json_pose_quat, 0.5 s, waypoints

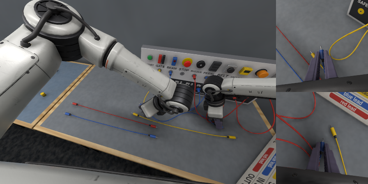R 385 -384 17, -23 -50 -83, -91 41 0, 12. L 417 10 82, 40 37 -84, 68 -74 -1, 12. Base. Head 6 49. Camera 147 8 507, 65 7 -76, 10 -99 0
{"right": {"position": [0.385, -0.384, 0.017], "rotation": [0.243, 0.519, -0.805, 0.154], "gripper": 0.012}, "left": {"position": [0.417, 0.010, 0.082], "rotation": [0.106, -0.894, -0.347, -0.263], "gripper": 0.012}, "base": [0.000, 0.000, 0.000], "head": [0.101, 0.864]}

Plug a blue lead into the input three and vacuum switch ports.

{"right": {"position": [0.388, -0.389, 0.085], "rotation": [0.227, 0.580, -0.763, 0.171], "gripper": 0.000}, "left": {"position": [0.410, -0.020, 0.106], "rotation": [0.029, -0.916, -0.285, -0.280], "gripper": 0.000}}
